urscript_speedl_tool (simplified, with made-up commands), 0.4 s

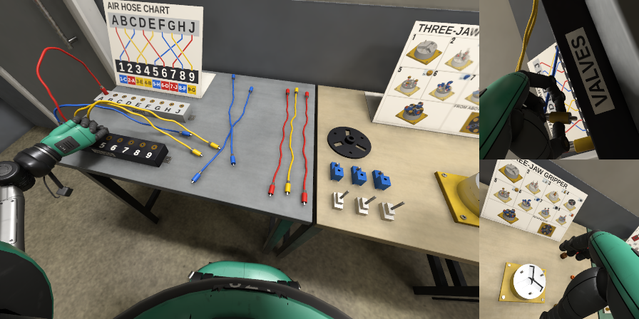R 520 50 127, 0 100 1, 58 -1 82, 96, tips 15 -12 123, 21 106 124, 4 106 125, -13 107 122, -28 104 102. L -463 397 412, -28 24 93, -94 14 -32, 1, tips 16 -35 106, 25 -56 109, 7 -45 63, -10 -43 56, -22 -42 50. Base. Head 5 48. Camera 473, -1 82 57, 100 1 0

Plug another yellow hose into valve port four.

right: speedl(in_tool([0.000, 0.000, 0.000, 0.00, 0.00, 0.00]), a=5)
right: rq_move(0)
right: set_thumb([0.000, 0.000, 0.000])
right: set_index([0.000, 0.000, 0.000])
right: set_middle([0.000, 0.000, 0.000])
right: set_ring([0.000, 0.000, 0.000])
right: set_little([0.000, 0.000, 0.000])
left: speedl(in_tool([0.015, 0.002, 0.004, 0.00, 0.00, 0.00]), a=5)
left: rq_move(255)
left: set_thumb([0.000, 0.000, 0.000])
left: set_index([0.000, 0.000, 0.000])
left: set_middle([0.000, 0.000, 0.000])
left: set_ring([0.000, 0.000, 0.000])
left: set_little([0.000, 0.000, 0.000])
set_base([0.000, 0.000, 0.000])
set_head([0.00, 0.00])
